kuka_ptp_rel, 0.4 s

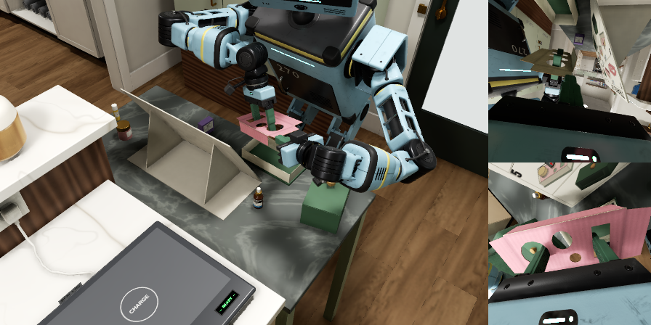R joints 133 14 -87 112 -88 72 -60, 410 78 180, 14 36 -92, -31 -87 -39, 75. L joints 94 48 -43 89 137 -91 115, 490 193 241, -32 -87 -37, 94 -34 1, 0. Torso joints 355. Base. Camera 1226 692 1022, -54 -46 -70, -65 76 0

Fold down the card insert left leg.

R: PTP_REL {A1 -0.11, A2 0.01, A3 -0.08, A4 0.00, A5 -0.08, A6 -0.07, A7 -0.02}
R: GRIP(65.5)
L: PTP_REL {A1 -1.49, A2 4.42, A3 0.39, A4 8.87, A5 2.50, A6 4.51, A7 2.76}
